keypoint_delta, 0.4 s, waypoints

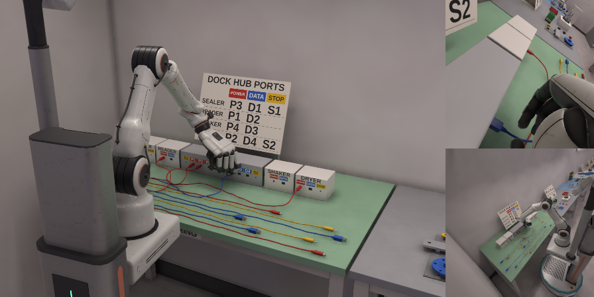R -4 779 1807, 0 100 3, 84 2 -54, 8, tips 24 46 155, 25 88 157, 9 62 104, -14 57 94, -30 55 84. Base. Camera 831, 0 35 94, 100 1 0

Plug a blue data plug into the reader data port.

R441475497496500492500500501t499500500i500499500m500500500l500500501 B500500500
